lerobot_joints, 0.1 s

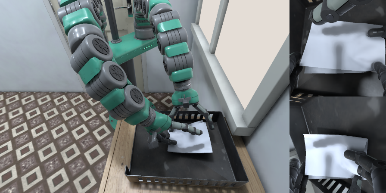R joints 8 19 13 15 31 19 95, 812 -336 859, 44 48 -76, -63 -44 -64, 85, tips 0 -77 145, 12 19 147, -12 32 147. L joints -46 23 8 7 -13 16 72, 814 -264 854, 48 -19 -86, -73 -63 -27, 126, tips 0 72 145, 12 -71 147, -12 -71 147. Camera 963 -591 1326, -57 46 -68, 68 73 -7
{"right_j1.pos": 8.5, "right_j2.pos": 18.9, "right_j3.pos": 12.7, "right_j4.pos": 14.8, "right_j5.pos": 31.4, "right_j6.pos": 18.9, "right_j7.pos": 94.5, "right_grip.pos": 67, "right_thumb_x.pos": 0.0, "right_thumb_y.pos": -76.8, "right_thumb_z.pos": 144.6, "right_index_x.pos": 11.5, "right_index_y.pos": 18.8, "right_index_z.pos": 146.6, "right_middle_x.pos": -11.5, "right_middle_y.pos": 32.0, "right_middle_z.pos": 147.1, "left_j1.pos": -45.7, "left_j2.pos": 23.2, "left_j3.pos": 8.0, "left_j4.pos": 7.5, "left_j5.pos": -12.6, "left_j6.pos": 16.5, "left_j7.pos": 72.1, "left_grip.pos": 100, "left_thumb_x.pos": 0.0, "left_thumb_y.pos": 72.0, "left_thumb_z.pos": 144.8, "left_index_x.pos": 11.5, "left_index_y.pos": -71.5, "left_index_z.pos": 146.9, "left_middle_x.pos": -11.5, "left_middle_y.pos": -71.1, "left_middle_z.pos": 146.8}

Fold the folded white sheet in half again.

{"right_j1.pos": 8.5, "right_j2.pos": 18.9, "right_j3.pos": 12.7, "right_j4.pos": 14.8, "right_j5.pos": 31.4, "right_j6.pos": 18.9, "right_j7.pos": 94.5, "right_grip.pos": 68, "right_thumb_x.pos": 0.0, "right_thumb_y.pos": -77.1, "right_thumb_z.pos": 144.6, "right_index_x.pos": 11.5, "right_index_y.pos": 18.5, "right_index_z.pos": 146.3, "right_middle_x.pos": -11.5, "right_middle_y.pos": 31.9, "right_middle_z.pos": 147.2, "left_j1.pos": -45.5, "left_j2.pos": 23.1, "left_j3.pos": 8.1, "left_j4.pos": 7.4, "left_j5.pos": -11.6, "left_j6.pos": 16.6, "left_j7.pos": 71.4, "left_grip.pos": 100, "left_thumb_x.pos": 0.0, "left_thumb_y.pos": 71.9, "left_thumb_z.pos": 144.7, "left_index_x.pos": 11.5, "left_index_y.pos": -71.4, "left_index_z.pos": 147.0, "left_middle_x.pos": -11.5, "left_middle_y.pos": -70.9, "left_middle_z.pos": 146.7}
